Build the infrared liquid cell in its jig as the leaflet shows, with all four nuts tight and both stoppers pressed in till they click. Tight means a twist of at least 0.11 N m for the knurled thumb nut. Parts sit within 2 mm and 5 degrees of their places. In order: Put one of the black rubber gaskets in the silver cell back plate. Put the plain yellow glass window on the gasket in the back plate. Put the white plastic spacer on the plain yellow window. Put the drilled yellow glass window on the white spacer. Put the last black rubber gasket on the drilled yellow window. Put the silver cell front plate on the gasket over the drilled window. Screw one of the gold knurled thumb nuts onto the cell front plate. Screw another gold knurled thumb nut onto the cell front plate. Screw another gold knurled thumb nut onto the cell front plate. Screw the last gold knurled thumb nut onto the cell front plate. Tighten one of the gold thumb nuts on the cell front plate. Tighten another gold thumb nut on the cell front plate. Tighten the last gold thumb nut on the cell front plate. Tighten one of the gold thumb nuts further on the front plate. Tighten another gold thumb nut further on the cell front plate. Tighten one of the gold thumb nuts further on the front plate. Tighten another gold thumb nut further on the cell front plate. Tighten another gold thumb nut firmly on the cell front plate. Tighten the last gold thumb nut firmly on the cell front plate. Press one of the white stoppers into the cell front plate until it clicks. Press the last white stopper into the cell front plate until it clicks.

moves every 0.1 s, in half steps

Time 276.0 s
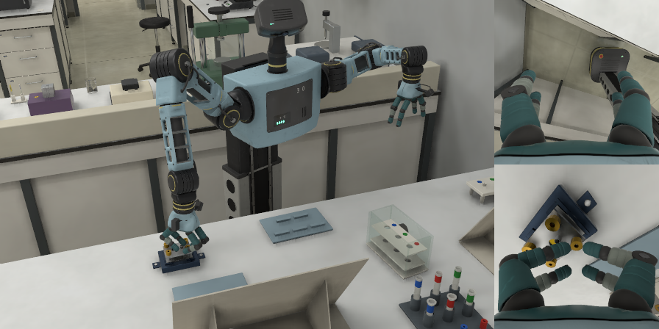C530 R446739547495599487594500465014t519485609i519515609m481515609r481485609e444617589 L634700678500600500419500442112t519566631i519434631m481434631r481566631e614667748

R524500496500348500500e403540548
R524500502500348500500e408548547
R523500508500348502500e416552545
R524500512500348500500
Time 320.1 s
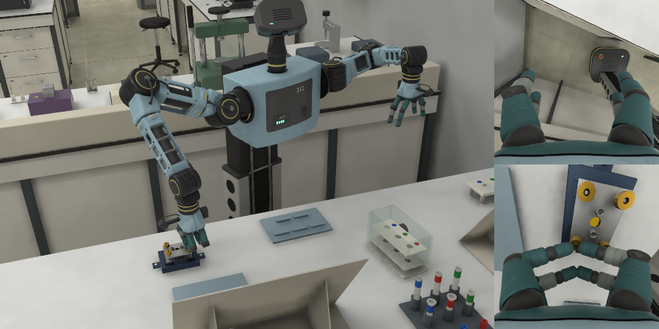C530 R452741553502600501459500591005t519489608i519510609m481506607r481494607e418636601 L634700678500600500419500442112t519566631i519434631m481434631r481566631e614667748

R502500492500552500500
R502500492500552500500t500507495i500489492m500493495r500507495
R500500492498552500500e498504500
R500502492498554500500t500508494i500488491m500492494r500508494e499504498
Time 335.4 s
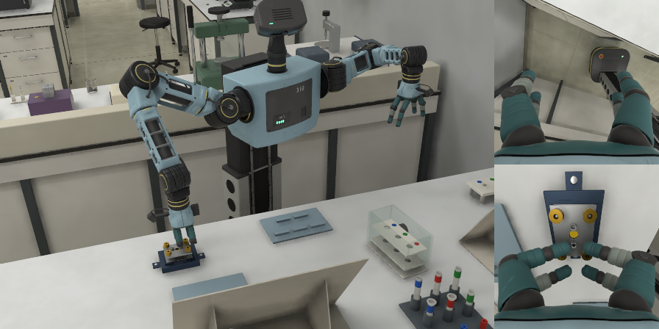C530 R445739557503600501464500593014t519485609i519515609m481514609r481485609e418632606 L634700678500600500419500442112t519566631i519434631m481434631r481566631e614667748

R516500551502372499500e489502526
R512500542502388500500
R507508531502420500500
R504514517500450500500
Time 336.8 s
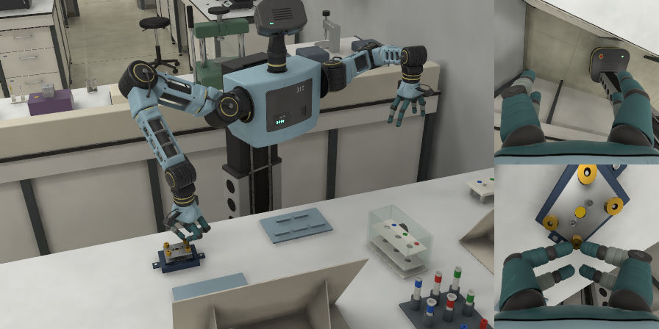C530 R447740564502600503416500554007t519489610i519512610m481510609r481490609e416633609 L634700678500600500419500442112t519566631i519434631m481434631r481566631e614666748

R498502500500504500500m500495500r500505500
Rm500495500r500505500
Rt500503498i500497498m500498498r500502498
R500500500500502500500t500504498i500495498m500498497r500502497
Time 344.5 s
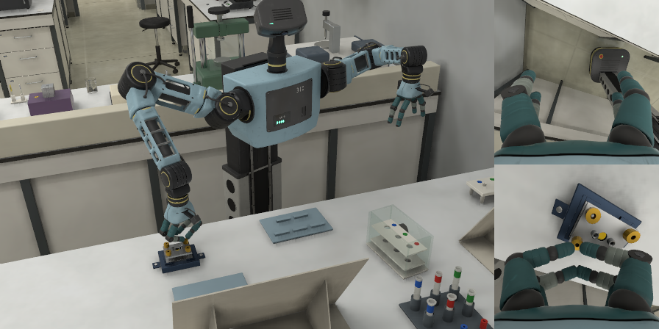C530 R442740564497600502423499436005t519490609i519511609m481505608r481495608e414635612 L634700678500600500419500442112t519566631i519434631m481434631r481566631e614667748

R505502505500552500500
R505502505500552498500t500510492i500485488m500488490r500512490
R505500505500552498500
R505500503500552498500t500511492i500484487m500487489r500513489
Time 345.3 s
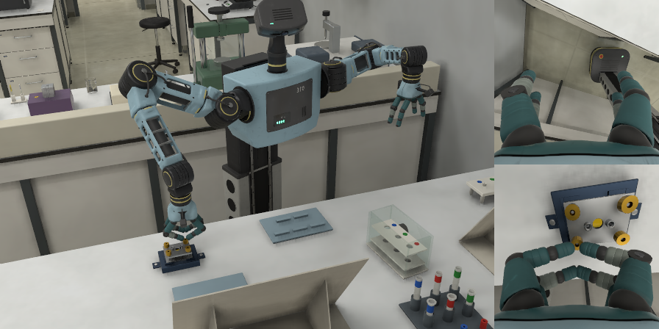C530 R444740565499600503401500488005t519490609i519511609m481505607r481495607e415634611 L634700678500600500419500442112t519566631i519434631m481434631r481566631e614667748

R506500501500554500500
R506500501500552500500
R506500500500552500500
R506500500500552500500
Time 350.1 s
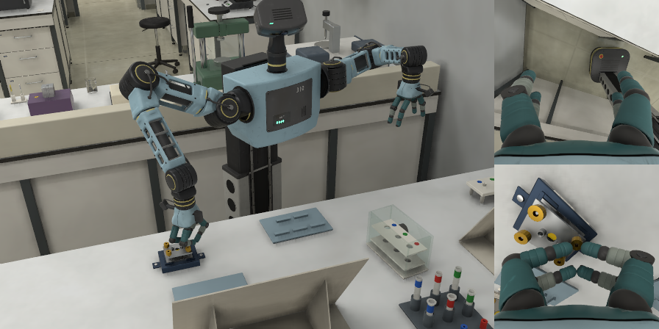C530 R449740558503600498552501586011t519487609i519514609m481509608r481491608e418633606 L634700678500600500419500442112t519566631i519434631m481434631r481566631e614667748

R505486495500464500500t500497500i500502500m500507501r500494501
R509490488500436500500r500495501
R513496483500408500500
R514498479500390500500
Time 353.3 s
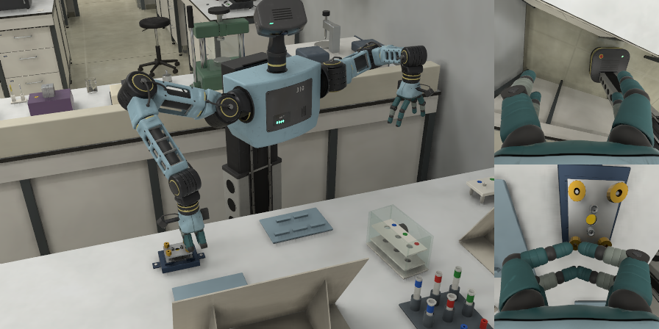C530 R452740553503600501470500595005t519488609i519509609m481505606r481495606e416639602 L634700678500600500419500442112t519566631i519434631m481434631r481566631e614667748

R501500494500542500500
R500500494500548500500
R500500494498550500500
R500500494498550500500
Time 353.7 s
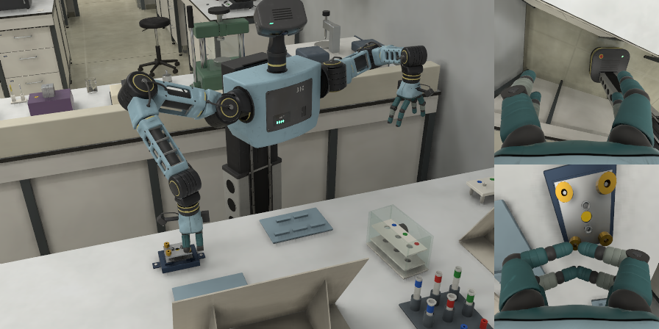C530 R452740552503600501494500600005t519488609i519509609m481505606r481495606e417638601 L634700678500600500419500442112t519566631i519434631m481434631r481566631e614667748

R500500494498550500500
R498500493500550500500e499504498
R498500493500550500500
R496500493500550500500
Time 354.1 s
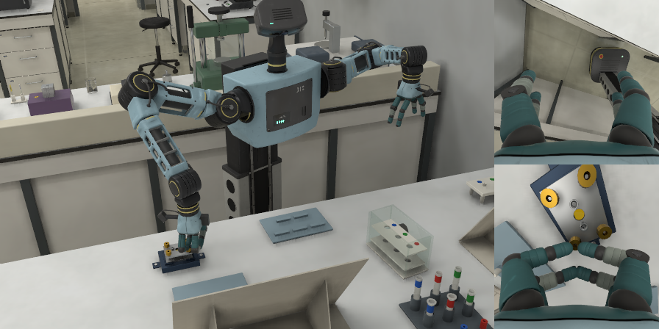C530 R452740550503600499521500598005t519488609i519509609m481505606r481495606e417638601 L634700678500600500419500442112t519566631i519434631m481434631r481566631e614666748

R496500493500550500500
R496500493500548500500
R497500495500540500500
R497500497498530500500
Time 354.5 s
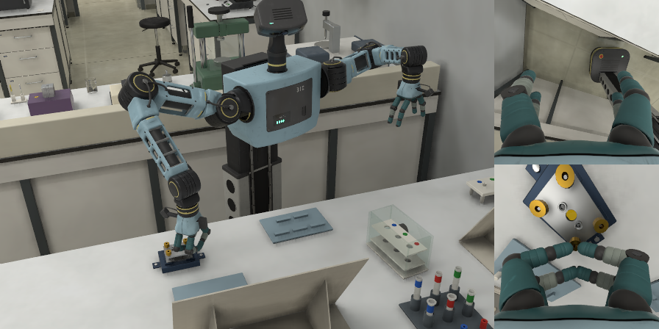C530 R452740549503600499545500589005t519488609i519509609m481505606r481495606e417638600 L634700678500600500419500442112t519566631i519434631m481434631r481566631e614666748

R497500497498522500500
R496500499500518500500
R500500502500500500500
R500500502
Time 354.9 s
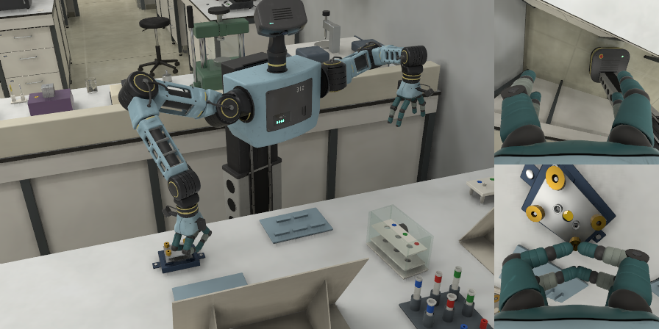C530 R451740549503600498554500584005t519488609i519509609m481505606r481495606e417638600 L634700678500600500419500442112t519566631i519434631m481434631r481566631e614666748

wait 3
Rt500510493i500485488m500489491r500511491
Rt500505497i500493495m500495496r500505496
R500500502500498500500t500499500i500501500m500501500r500499500
R500498502t500497500i500503500m500503500r500497500
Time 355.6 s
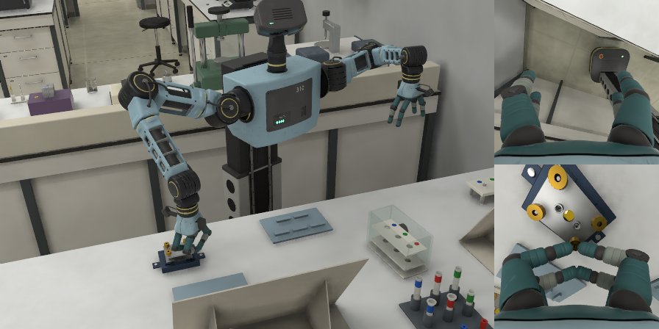C530 R451740549503600498551500586005t519488609i519509609m481506607r481494607e417638600 L634700678500600500419500442112t519566631i519434631m481434631r481566631e614666748

R497492503500494500500t500495500i500505500m500504500r500496500
R493486504500486500500t500497500i500505500m500506500r500494500
R480486514500460500500t500499500i500504500m500506501r500494501
R465490524500432500500
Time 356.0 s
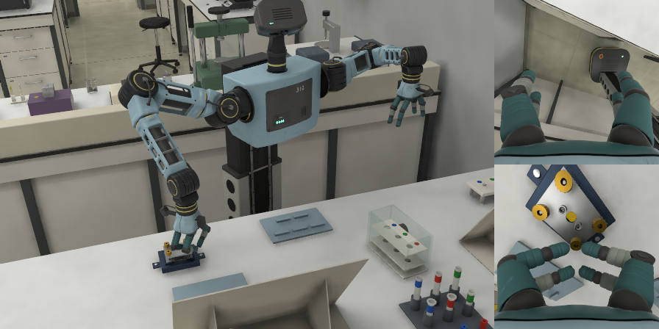C530 R450739549503600499544500590013t519484609i519514609m481511607r481489607e417637601 L634700678500600500419500442112t519566631i519434631m481434631r481566631e614666748

R448494536500402498500m500503501r500497501
R433498543500384498500m500502501r500498501
R431500544500382500500
R437502538500394500500m500501501r500499501
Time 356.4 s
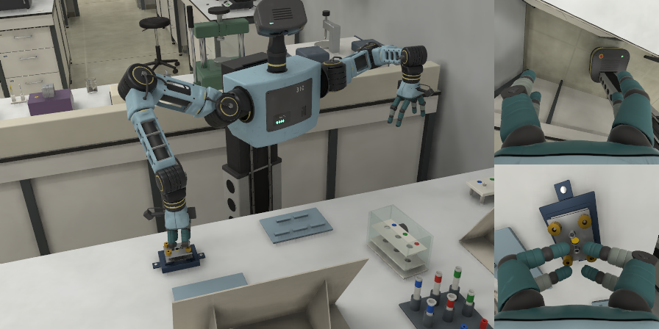C530 R441738555504600500489500599014t519485609i519515609m481514608r481486608e416634608 L634700678500600500419500442112t519566631i519434631m481434631r481566631e614666748

R456508528500424500500e490504531
R473514516500454500500
R488514507
hold
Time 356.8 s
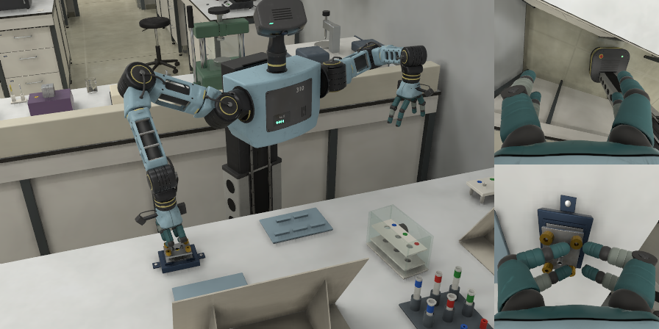C530 R436740559504600501457500590014t519485609i519515609m481515609r481485609e414635612 L634700678500600500419500442112t519566631i519434631m481434631r481566631e614667748

hold
hold
R500500502
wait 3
R501500502500502500500t500505500i500495500m500495500r500505500
hold
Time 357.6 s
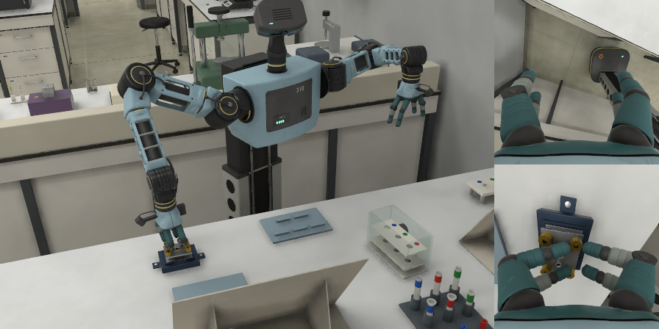C530 R435741559503600502456500590013t519485609i519514609m481514609r481486609e414635612 L634700678500600500419500442112t519566631i519434631m481434631r481566631e614667748

Ri500495500m500495500r500505500
R500500502500502500500t500499500m500495500r500505500
Ri500501500m500495500r500505500
R500502502500504500500i500501500m500495500r500505500
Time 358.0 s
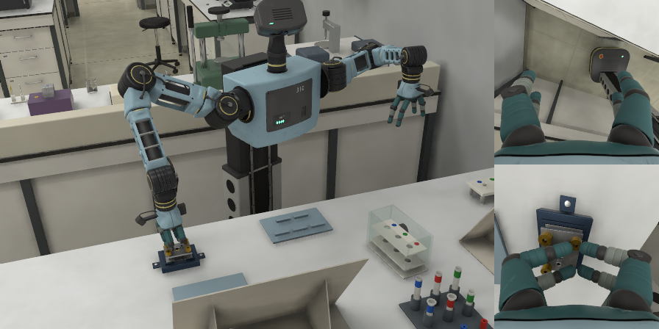C530 R436741559503600501457500590007t519487609i519511609m481508609r481492609e414635612 L634700678500600500419500442112t519566631i519434631m481434631r481566631e614667748

Rt500502499i500497498m500498498r500502498
Rt500504499i500494497m500497497r500503497
R500500500500502500500t500504498m500497496r500503496
R500500500500502500500t500503499m500497498r500503498
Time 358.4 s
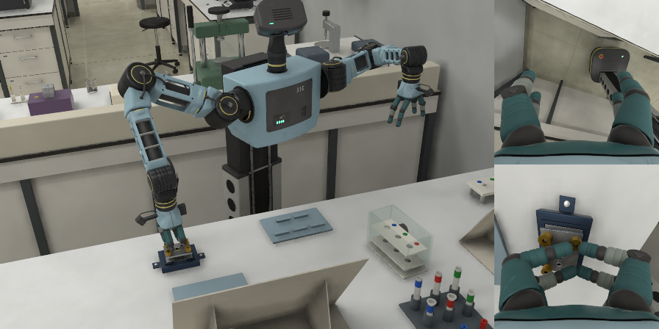C530 R436741559503600501459500591006t519488609i519510609m481506608r481494608e414635612 L634700678500600500419500442112t519566631i519434631m481434631r481566631e614667748

R500502500500504500500i500495497m500497498r500503498
Rt500504498i500494497m500497498r500503498
Ri500494496m500496497r500504497
R500502500500502500500
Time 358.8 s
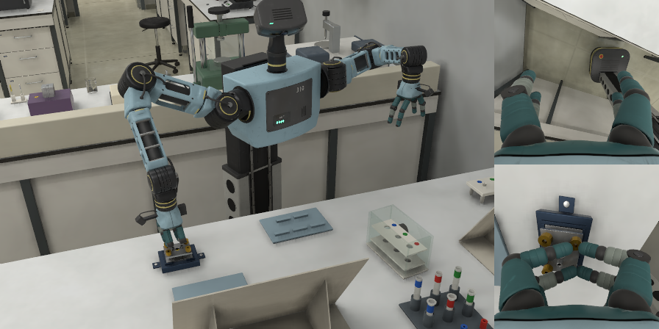C530 R436741559503600501460500592006t519488609i519510609m481506608r481494608e414635612 L634700678500600500419500442112t519566631i519434631m481434631r481566631e614667748

R500502500500506500500t500505497i500492495m500495496r500505496
R500502498500518500500
R501502496500532500500t500506496i500491494m500494495r500506495
R501502494500542498500
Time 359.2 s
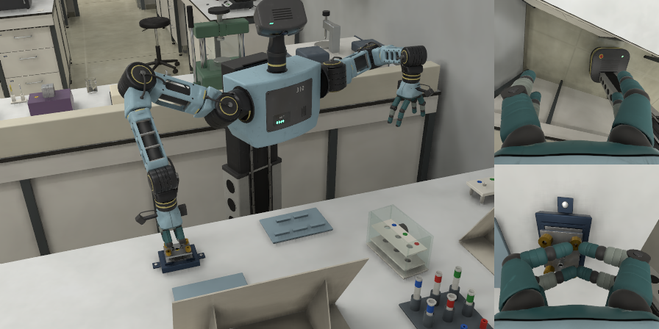C530 R436741558503600501467500594006t519488608i519510609m481506607r481494607e415635611 L634700678500600500419500442112t519566631i519434631m481434631r481566631e614667748

R500502494500548498500t500507496i500490493m500493495r500507495
R500502492500550498500
R500502492500550500500t500507495i500489492m500492494r500508494
R500502492500550500500
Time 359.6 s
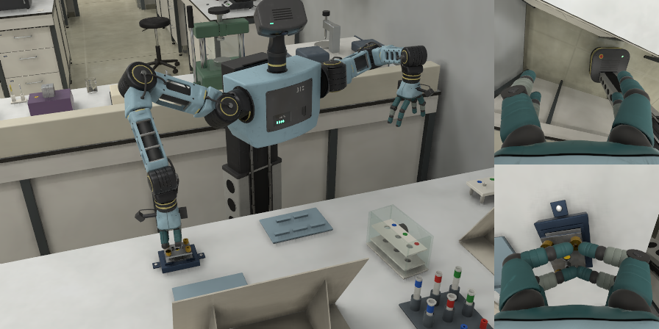C530 R436741557503600500492500600005t519489608i519510608m481505607r481495607e415634610 L634700678500600500419500442112t519566631i519434631m481434631r481566631e614667748

R498500493500550500500t500508495i500488491m500491493r500509493
R498500493500550500500
R498500493500552500500t500509494i500487490m500490492r500510492
R496502493500552500500e501500494
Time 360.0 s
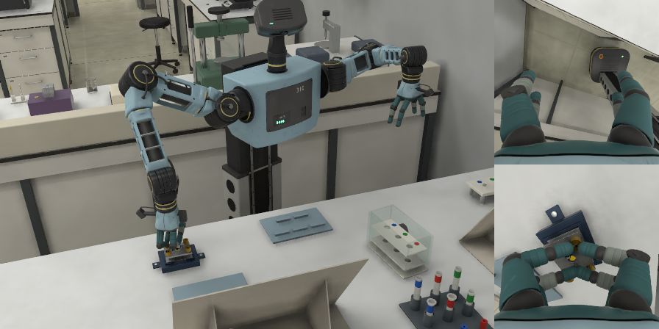C530 R436741556503600500519500598005t519489608i519510608m481505607r481495607e416633609 L634700678500600500419500442112t519566631i519434631m481434631r481566631e614667748

R496502493500552500500t500509493i500486489m500489491r500511491
R496502493500550500500
R495500495500548500500t500510492i500485487m500488490r500512490
R495500497500536500500
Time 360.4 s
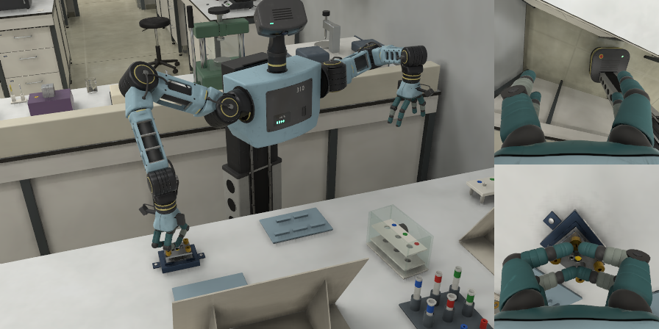C530 R436741555503600499545500589005t519489608i519510608m481505607r481495607e417633608 L634700678500600500419500442112t519566631i519434631m481434631r481566631e614667748

hold
hold
hold
R498500501
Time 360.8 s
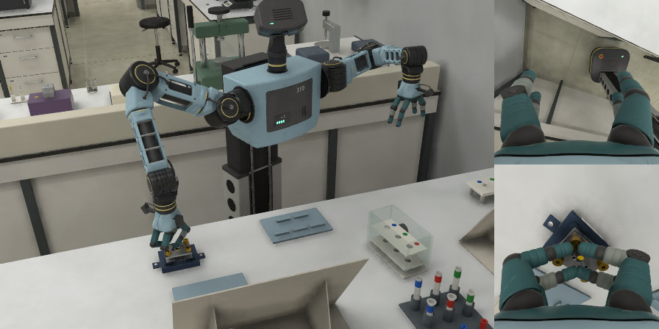C530 R436741554503600499553500585005t519489608i519510608m481505607r481495607e417633607 L634700678500600500419500442112t519566631i519434631m481434631r481566631e614667748

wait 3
Rt500509493i500486489m500489491r500511491
Rt500504498i500494496m500495497r500505497
R498500501498498500500t500499500i500501500m500501500r500499500
Rt500497500i500503500m500503500r500497500
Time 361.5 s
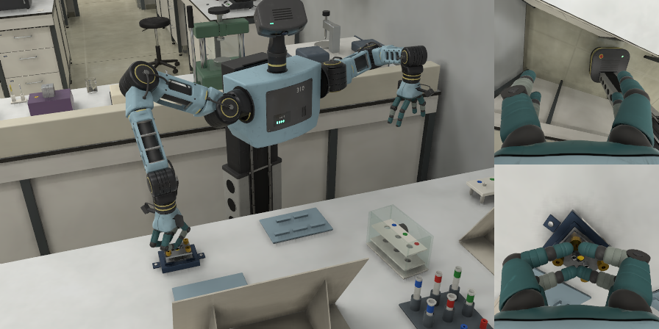C530 R435741554503600498553500585005t519488608i519510608m481506608r481494608e417633607 L634700678500600500419500442112t519566631i519434631m481434631r481566631e614667748

R498494501498494500500t500495500i500505500m500504499r500496499
R500486498500488500500t500497500
R506486493500464500500t500499500m500506500r500494500
R511490488500436500500m500505501r500495501
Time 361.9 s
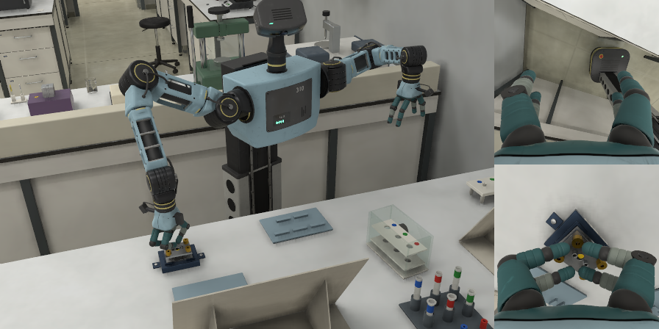C530 R436739554503600498543500590013t519485608i519514609m481511607r481489607e417632608 L634700678500600500419500442112t519566631i519434631m481434631r481566631e614667748

R513496483500406500500t500500501m500505502r500495502
R511498480500388500500
R509500480500388500500
R506502483500400498500e488528491
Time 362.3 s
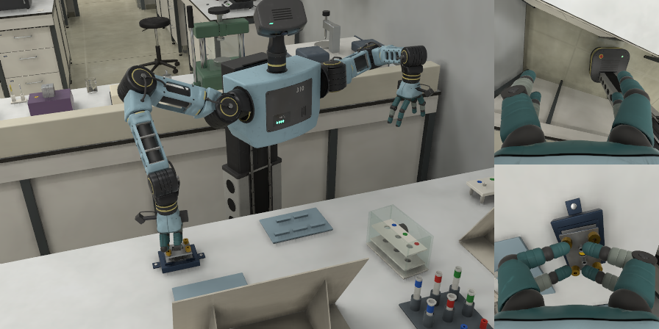C530 R437739551503600501488500599014t519485609i519515609m481514609r481485609e415636607 L634700678500600500419500442112t519566631i519434631m481434631r481566631e614667748

R505508489500428500500e490526491
R503514495500456500500
hold
hold
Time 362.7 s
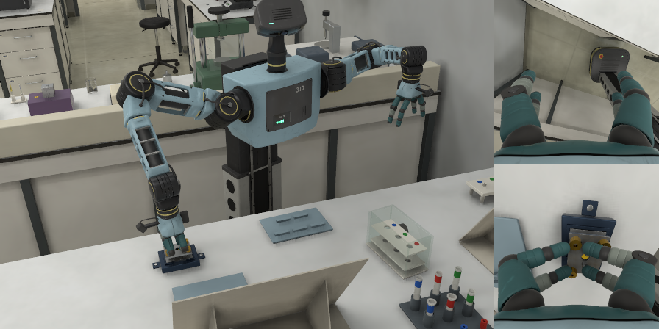C530 R438741549503600502463500593014t519485609i519515609m481515609r481485609e414640605 L634700678500600500419500442112t519566631i519434631m481434631r481566631e614666748

R500502500
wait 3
R500500502499502498500t500505500i500496501m500495501r500505501
hold
Rt500505500i500495500m500495500r500505500
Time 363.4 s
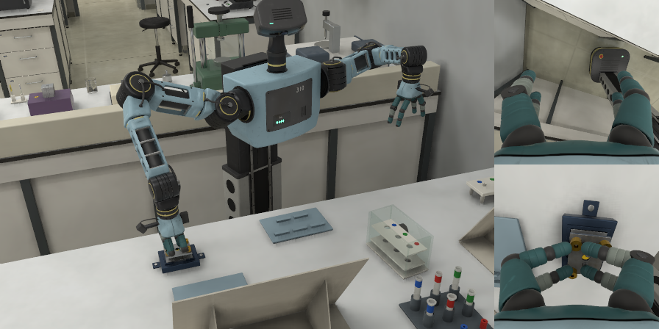C530 R438741549504600501463500593009t519488610i519512609m481512609r481488609e414640605 L634700678500600500419500442112t519566631i519434631m481434631r481566631e614666748

R500498502500502500500t500499500i500499500m500495500r500505500
R500500502500504500500m500495500r500505500
Rt500499499i500500499m500495500r500505500
R500500500500504500500t500504497i500496497m500497497r500503497
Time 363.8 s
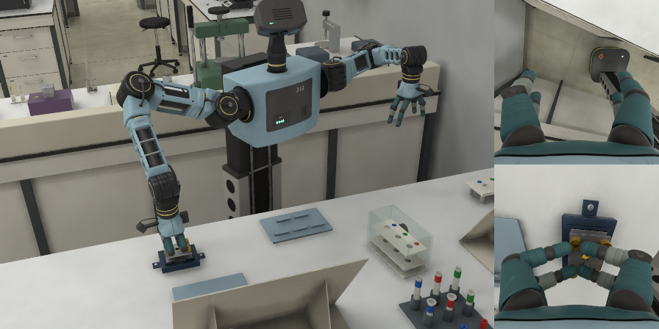C530 R438741549504600501464500593009t519487609i519512609m481507610r481493610e414640605 L634700678500600500419500442112t519566631i519434631m481434631r481566631e614666748

Rt500505498
Ri500495498
R500500502500502500500m500498498r500502498
Rt500504498i500494497m500497498r500503498
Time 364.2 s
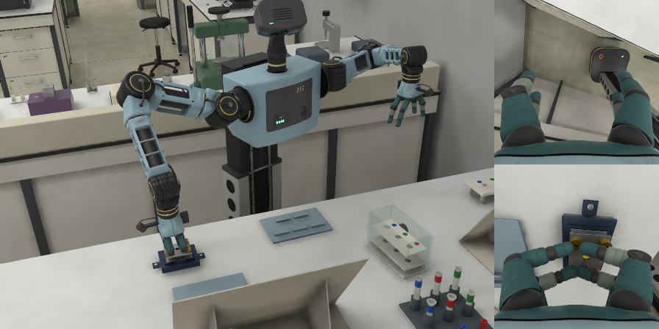C530 R438740549503600501466500594006t519489609i519511609m481506608r481493608e414640605 L634700678500600500419500442112t519566631i519434631m481434631r481566631e614666748

R500502502500504500500i500494496m500496497r500504497
Rt500505497i500493496
hold
R500502502500506500500t500506496i500492494m500495496r500505496
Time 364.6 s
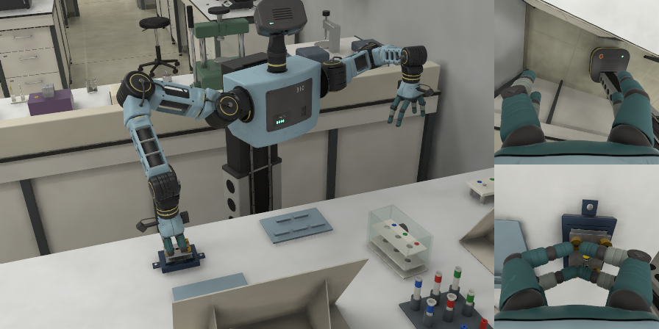C530 R438740549503600501467500594006t519489609i519511609m481506607r481494607e414639605 L634700678500600500419500442112t519566631i519434631m481434631r481566631e614666748

R500502500500518500500
R501502496500532500500i500491494m500494496r500506496
R501502494500542498500
R500502494500548498500t500507495i500490493m500493495r500507495
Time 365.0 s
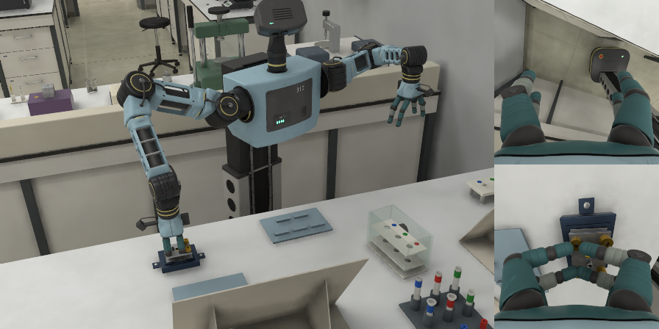C530 R438740548503600500482500598006t519489609i519511609m481506607r481494607e414639605 L634700678500600500419500442112t519566631i519434631m481434631r481566631e614666748

R500502494500550498500t500508495i500489492
R500502494500550500500t500508494m500492494r500508494
R498502493500550500500i500488491
R498502493500552500500i500487490m500491493r500509493
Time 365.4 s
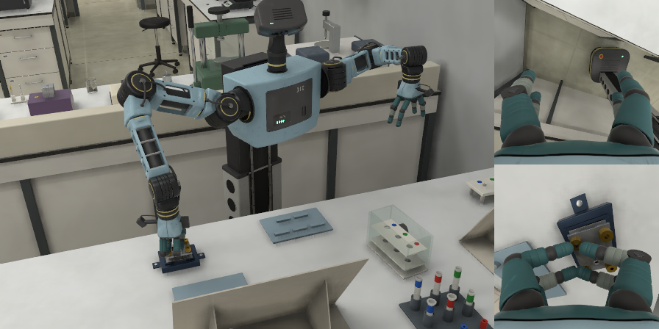C530 R438741547504600499509500600006t519489609i519511609m481505607r481495607e415639604 L634700678500600500419500442112t519566631i519434631m481434631r481566631e614666748

R498502493500552500500t500509494
R498502493500552500500t500510493i500486489m500490492r500510492
R496502493500552500500
R495502495500552498500
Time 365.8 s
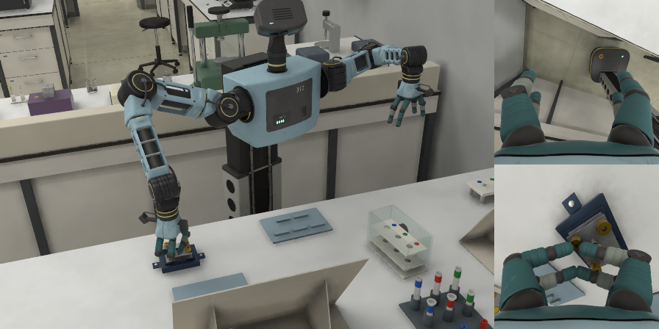C530 R438741546503600499536500593006t519489609i519511609m481505607r481495607e416638603 L634700678500600500419500442112t519566631i519434631m481434631r481566631e614666748

R495502495500552498500t500511492i500485488m500489491r500511491
R495502495500548500500e500500498
R495502497500536500500t500511491i500484486m500488489r500512489
hold
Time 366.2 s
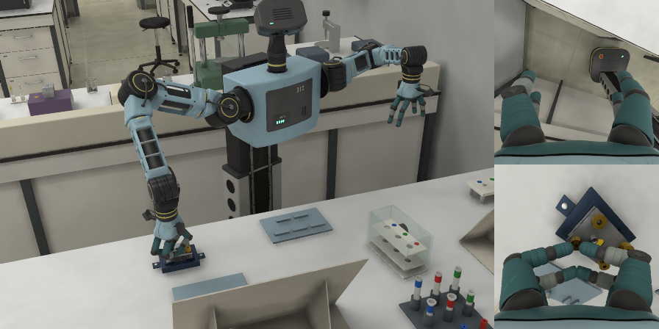C530 R438741545503600498557500582006t519489609i519511609m481505607r481495607e416638602 L634700678500600500419500442112t519566631i519434631m481434631r481566631e614666748

hold
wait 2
Rt500509493i500487490m500491492r500509492
Rt500503498i500495497m500497498r500503498
Rt500499500i500501500m500501500r500499500
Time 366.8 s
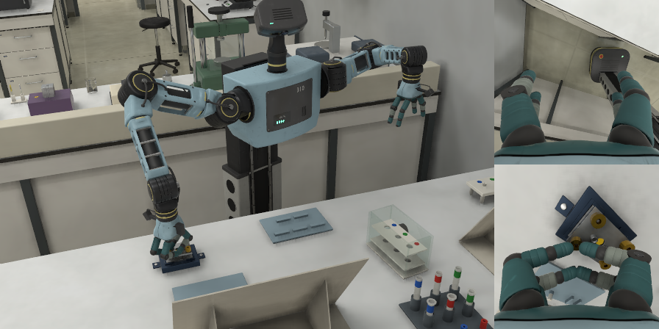C530 R438741545503600498558500581006t519489609i519511609m481506607r481494607e416638602 L634700678500600500419500442112t519566631i519434631m481434631r481566631e614666748

R500500502498500500500t500496500i500504500m500503500r500497500
R501494504498494500500t500495500i500505500m500504500r500496500
R502486507498484500500
R511484515500458500500t500499500i500502500m500506500r500495500
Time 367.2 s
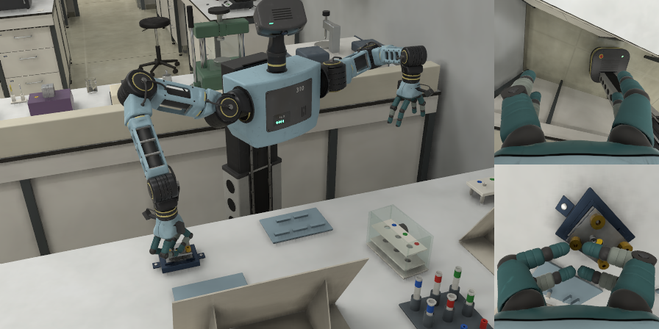C530 R438740545503600498555500584015t519484609i519515609m481509607r481491607e416637603 L634700678500600500419500442112t519566631i519434631m481434631r481566631e614666748

R518488525500426500500m500505501r500495501
R524494537500396500500
R526498546500376500500m500503501r500497501
R522500551500364500500m500502501r500498501
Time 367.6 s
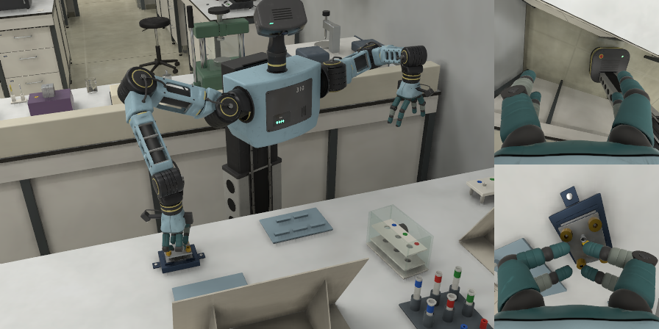C530 R441739551504600499502501600014t519485609i519515609m481514608r481486608e416636606 L634700678500600500419500442112t519566631i519434631m481434631r481566631e614666748

R518500552500360500500e491500527
R516500551500358500500r500499501e491502527
R513500549500356500500
R509500546500356500500
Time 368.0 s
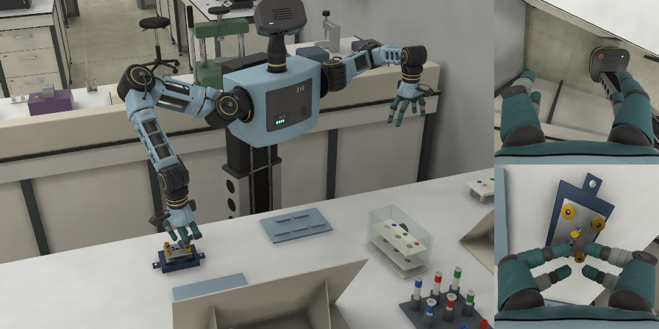C530 R444739559503600502431501573014t519485609i519515609m481515609r481485609e414636610 L634700678500600500419500442112t519566631i519434631m481434631r481566631e614666748

R506500541500358500500
R503500536500370500500
R501500529500388500500
R501508519500418500500
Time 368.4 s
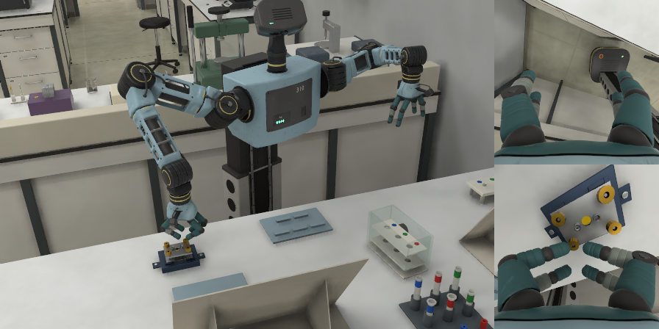C530 R444739564501600503401500512014t519485609i519515609m481515609r481485609e414635613 L634700678500600500419500442112t519566631i519434631m481434631r481566631e614666748

R499514510502450500500
R500514506502474500500
hold
hold
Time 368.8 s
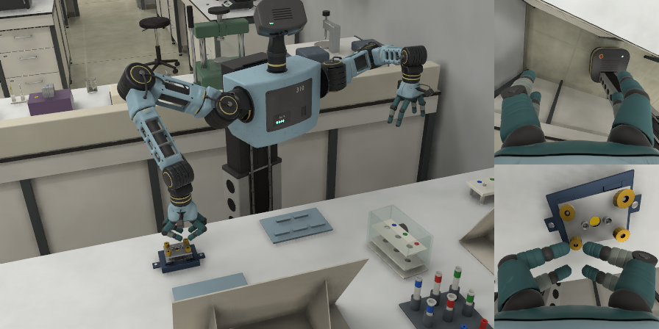C530 R444741565500600503400500495014t519485609i519515609m481515609r481485609e414635612 L634700678500600500419500442112t519566631i519434631m481434631r481566631e614666748

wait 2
R500500500500502500500
Rt500505500i500495500m500496500r500505500
R500498500
R500498500500502500500m500495500r500505500
